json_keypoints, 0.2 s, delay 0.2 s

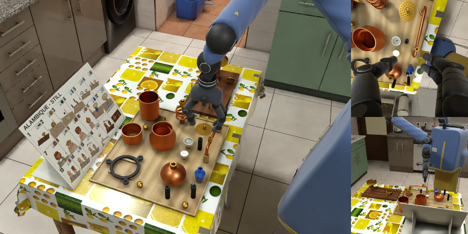R 541 69 187, 0 0 -100, -86 -52 0, 61, tips 0 -42 177, 15 41 178, -15 41 178. Base. Camera -27 792 1046, 52 -53 -67, -71 -71 0
{"arm": {"points": [540.8, 69.2, 307.4, 575.4, 89.7, 187.3, 506.1, 47.9, 187.5], "thumb": [0.0, -42.4, 176.9], "index": [15.2, 41.4, 178.3], "middle": [-15.2, 40.7, 178.1]}, "base": [0.0, 0.0, 0.000]}

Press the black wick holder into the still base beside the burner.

{"arm": {"points": [504.7, 117.2, 304.7, 531.5, 147.0, 184.5, 477.0, 86.9, 184.9], "index": [15.2, 41.7, 178.4], "middle": [-15.2, 41.0, 178.1]}}
